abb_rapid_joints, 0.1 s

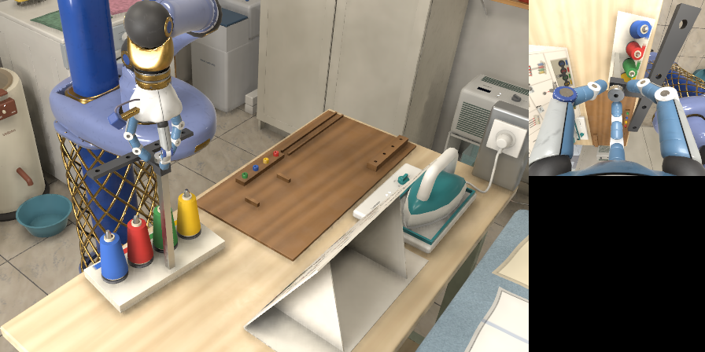R joints 6 54 -85 59 56 104 140, 476 -340 314, 0 0 -100, -88 47 0, 34, tips 0 -25 147, 21 13 147, -22 12 147. Torso joints 593. Base. Camera 1142 -930 916, -47 65 -59, 79 61 4
MoveAbsJ [6.2,54.1,-84.5,58.8,56.2,103.8,140.3], vmax, fine, tool0;
g_MoveTo 33.8;
Set_thumb [0.0,-24.9,146.8];
Set_index [21.4,12.6,146.8];
Set_middle [-21.8,12.4,146.8];
Set_torso [593.4];
Set_base [0.0,0.0,0.0];

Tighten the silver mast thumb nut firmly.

MoveAbsJ [6.0,54.1,-84.4,59.0,56.1,103.6,139.6], vmax, fine, tool0;
g_MoveTo 33.9;
Set_thumb [0.0,-24.4,146.8];
Set_index [21.4,12.8,146.8];
Set_middle [-21.6,12.2,146.8];
Set_base [-0.1,-0.2,0.0];
